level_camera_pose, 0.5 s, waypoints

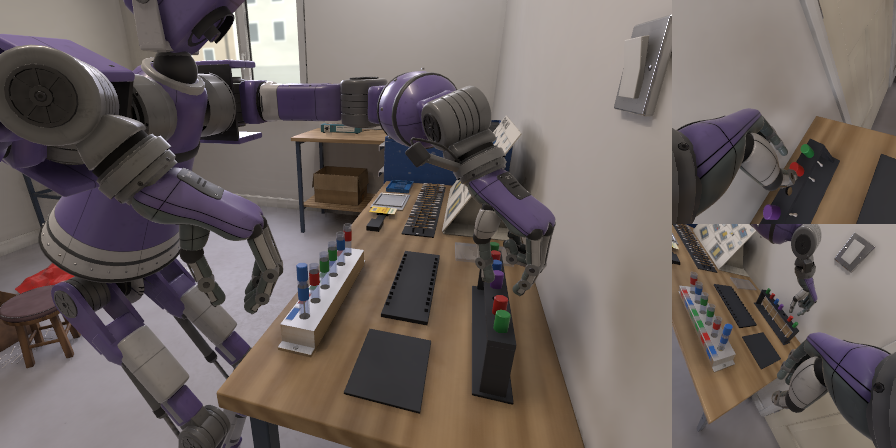R -110 206 332, 0 100 0, 98 0 19, 19, tips 15 30 125, 21 64 125, 4 64 125, -12 64 122. L 215 249 420, 0 100 0, -66 0 75, 14, tips 15 -26 124, 16 -67 126, 7 -44 74, -10 -40 66. Base. Camera 1190, -1 37 93, 100 2 0
R472552333500600500598500519019t500500500i500500500m500500500r500500500 L554562355500600500434500575014t500500500i500500500m500500500r500500500 B500500500

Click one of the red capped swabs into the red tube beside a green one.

R472551333500600500598500519019 L554570355500600500435500576014t500501500m500500499
